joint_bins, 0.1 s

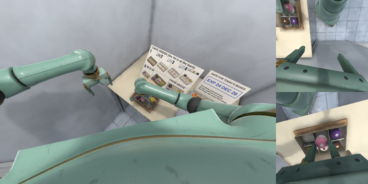R joints 27 18 -58 90 58 -113 141, 378 -118 81, 11 -14 -98, 77 63 0, 39. L joints 73 35 -89 102 107 -100 123, 412 140 246, -5 -2 -100, -42 91 0, 110. Torso joints 520. Base. Camera 86 -13 720, 47 -10 -87, -20 -98 0

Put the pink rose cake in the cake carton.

128 127 127 123 124 134 125 87 128 128 128 128 128 128 128 255 128 128 128 128
